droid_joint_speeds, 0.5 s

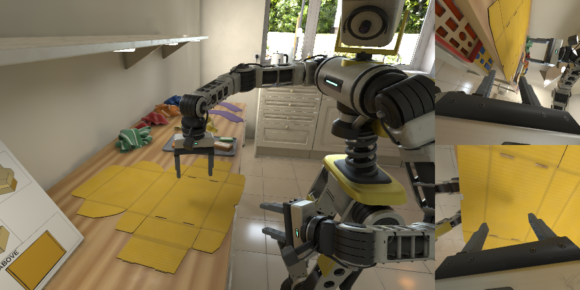R joints 86 -2 -96 59 -90 83 -38, 501 46 91, 0 0 -100, 99 15 -1, 86. L joints -28 15 32 124 91 -77 13, 314 242 80, 56 -75 -36, 11 -36 93, 50. Torso joints 449. Base. Camera 448 740 487, -2 -92 -40, -100 1 2

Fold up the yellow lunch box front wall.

[-0.17, -0.15, -0.05, -0.39, -0.05, -0.13, 0.35, 0.26, -0.03, -0.40, -0.07, -0.45, 0.31, 0.07, -0.61, 0.67, 0.000, 0.000, 0.000, 0.000]
